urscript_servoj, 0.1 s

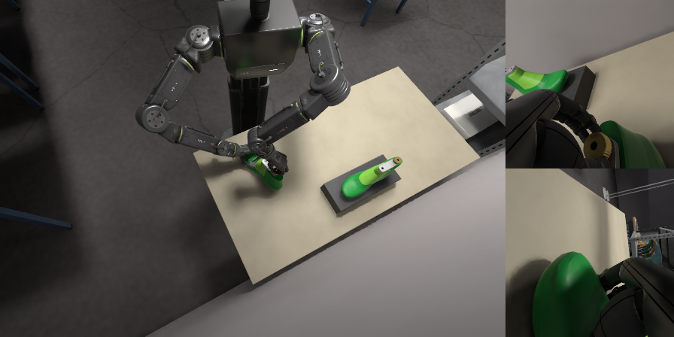R joints 75 45 -130 111 -8 5 13, 356 -67 29, 44 37 -82, -56 83 7, 81, tips 12 -9 104, 17 89 104, 3 86 105, -11 83 103, -23 82 89. L joints 106 -6 -130 92 88 -81 152, 479 7 160, 0 1 -100, -53 -85 -1, 22, tips 13 -23 104, 21 -57 106, 5 -57 105, -8 -34 48, -18 -35 43. Torso joints 844. Base. Camera 810 -183 1099, -35 10 -93, 18 98 3
servoj([1.3125, 0.7890, -2.2684, 1.9341, -0.1454, 0.0941, 0.2325]) # right
rq_move(0) # right
set_thumb([0.012, -0.009, 0.104]) # right
set_index([0.017, 0.089, 0.104]) # right
set_middle([0.003, 0.086, 0.105]) # right
set_ring([-0.011, 0.083, 0.103]) # right
set_little([-0.023, 0.082, 0.089]) # right
servoj([1.8540, -0.1122, -2.2773, 1.6012, 1.5363, -1.4170, 2.6611]) # left
rq_move(185) # left
set_thumb([0.013, -0.023, 0.104]) # left
set_index([0.021, -0.057, 0.106]) # left
set_middle([0.005, -0.057, 0.105]) # left
set_ring([-0.008, -0.034, 0.048]) # left
set_little([-0.018, -0.035, 0.043]) # left
set_torso([0.844])
set_base([0.000, 0.000, 0.0000])

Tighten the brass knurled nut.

servoj([1.3037, 0.7878, -2.2629, 1.9252, -0.1454, 0.0937, 0.2310]) # right
rq_move(35) # right
set_thumb([0.015, 0.006, 0.107]) # right
set_index([0.017, 0.079, 0.107]) # right
set_middle([0.003, 0.083, 0.106]) # right
set_ring([-0.011, 0.081, 0.102]) # right
servoj([1.8715, -0.0197, -2.2694, 1.7724, 1.2697, -1.3161, 2.4796]) # left
rq_move(233) # left
set_thumb([0.017, -0.050, 0.093]) # left
set_index([0.018, -0.041, 0.100]) # left
set_middle([0.005, -0.043, 0.099]) # left
set_ring([-0.008, -0.035, 0.047]) # left
set_little([-0.018, -0.034, 0.043]) # left
